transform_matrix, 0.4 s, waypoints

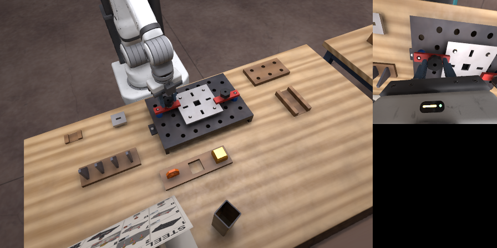R 385 35 888, 0 0 -100, -19 98 0, 39. Base. Camera 909 -76 1522, -53 17 -83, 38 92 -5
matrix: -0.982 -0.191 -0.001 0.385 -0.191 0.982 0.003 0.035 0.000 0.003 -1.000 0.888; gripper: 0.039
base: 0.000 0.000 0.000

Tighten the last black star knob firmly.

matrix: -0.788 0.616 0.002 0.385 0.616 0.788 0.011 0.035 0.006 0.010 -1.000 0.888; gripper: 0.035
